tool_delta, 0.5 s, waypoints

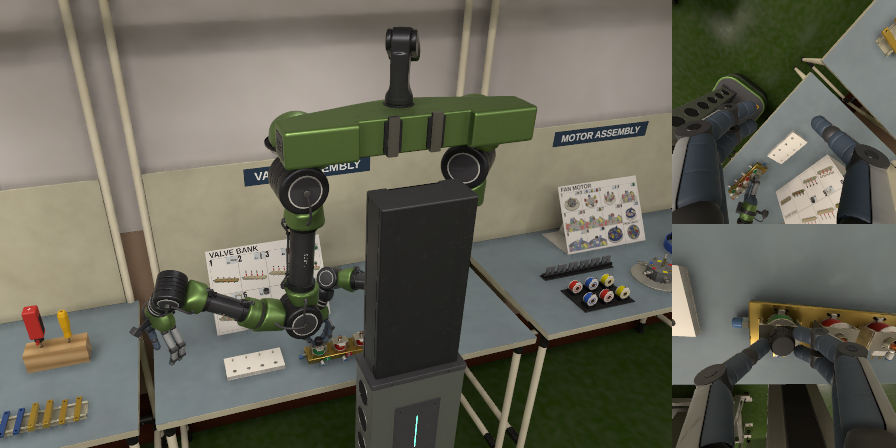R -62 1216 1429, 9 100 5, 87 -10 48, 25, tips 0 -24 145, 12 18 147, -12 18 147. L -445 974 1099, 0 100 0, -79 0 61, 60, tips 0 39 145, 12 -38 146, -12 -38 147. Base. Camera 2111, 0 48 88, 100 0 0

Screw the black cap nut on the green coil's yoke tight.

R501499498501512361511t500497500i500508500m500507500 L500500500500500500501i500501500m500500500 B500500500
